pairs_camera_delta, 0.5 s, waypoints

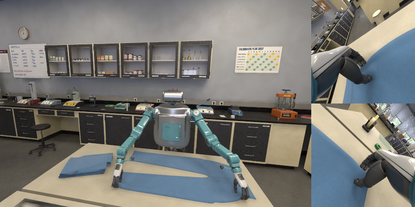R -268 581 1052, -2 99 16, -21 15 -97, 40, tips 15 17 124, 21 72 125, 4 72 125. L 558 608 967, -1 99 16, -23 -16 96, 40, tips 15 -17 124, 21 -72 125, 4 -73 125. Base. Camera 778, 1 -98 -18

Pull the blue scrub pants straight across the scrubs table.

R: position x=+1 y=+4 z=+8 rotation rx=-0.1 ry=+0.0 rz=+0.2 grip=-15 thumb thumb_x=+0 thumb_y=+7 thumb_z=+0 index index_x=+0 index_y=-9 index_z=+0 middle middle_x=+0 middle_y=-9 middle_z=+0 | L: position x=-1 y=+3 z=+7 rotation rx=-0.1 ry=+0.0 rz=-0.1 grip=-15 thumb thumb_x=+0 thumb_y=-6 thumb_z=+0 index index_x=+0 index_y=+10 index_z=+0 middle middle_x=+0 middle_y=+9 middle_z=+0
